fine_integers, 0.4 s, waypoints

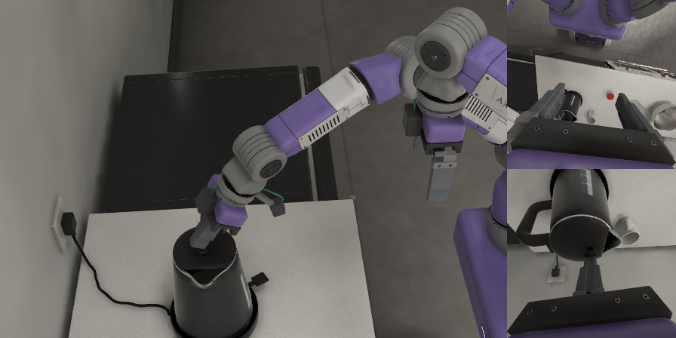R 660 -40 260, 53 10 -84, -19 98 -1, 0. L 291 50 509, 0 0 -100, 0 100 0, 94. Camera 529 812 1305, 2 -70 -71, -100 3 -5
65961,-3965,25980,-2541,25605,666,0,29150,5015,50921,18,31406,8,9400

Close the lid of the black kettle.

65015,-4455,26836,-2574,25786,710,0,29297,5084,50886,15,31416,-1,9400
